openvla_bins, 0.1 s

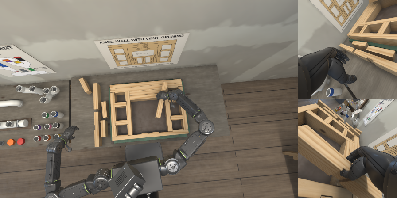R 98 1 1297, 1 21 98, -98 -18 5, 24, tips 12 20 104, 17 56 106, 3 56 105, -11 56 102, -23 55 91. L -541 253 1187, 1 20 98, -30 93 -19, 48, tips 13 -9 104, 18 -70 105, 3 -69 105, -10 -70 102, -23 -72 92. Base. Camera 1460, 0 -20 -98

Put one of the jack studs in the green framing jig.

128 128 128 128 128 128 28 128 128 128 128 128 128 128 128 128 128 128 128 128 128 128 128 128 128 128 128 128 153 128 128 128 128 128 128 128 128 128 128 128 128 128 128 128 128 146 125
